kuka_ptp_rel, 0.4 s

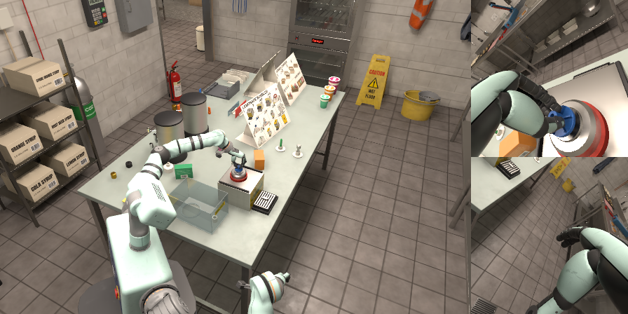R joints 32 85 19 124 136 -111 54, 383 -311 324, -1 0 -100, 87 50 -1, 81, tips 13 -25 95, 18 104 95, 3 105 97. L joints 76 80 -62 67 127 -65 -3, 617 436 205, 3 -5 -100, -93 37 -4, 7, tips 12 -29 104, 18 -47 106, 3 -50 105. Torso joints 231. Base. Camera 30 -777 1314, 33 72 -61, 91 -42 0

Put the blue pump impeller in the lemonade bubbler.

L: PTP_REL {A1 -0.95, A2 -0.14, A3 0.06, A4 0.30, A5 -0.41, A6 1.11, A7 -0.46}
L: GRIP(0.0)
